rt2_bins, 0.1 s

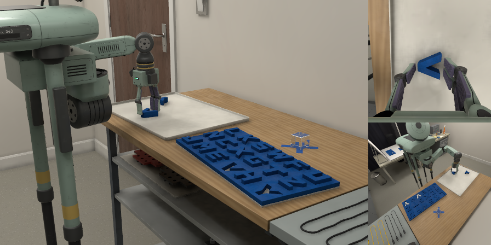R 532 222 35, 0 0 -100, 97 24 0, 63. Base. Camera -225 -1324 517, 49 82 -30, 86 -52 -2

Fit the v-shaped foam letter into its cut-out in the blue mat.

0 128 128 128 128 128 128 175 128 128 128
